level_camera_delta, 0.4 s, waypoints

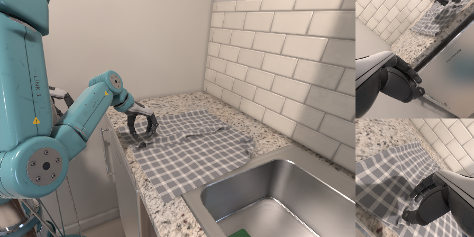R -110 362 577, 0 100 -1, 82 0 57, 32, tips 15 23 125, 21 70 125, 4 71 125. L -454 370 722, 16 98 7, -90 18 -41, 10, tips 15 -34 124, 21 -59 125, 4 -60 125. Camera 1324, 2 46 89, 100 -5 0

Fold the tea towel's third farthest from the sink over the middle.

R505473535500472500499t500500500i500500500m499499500 L500500500500500500501t500500500i500500500m500500500
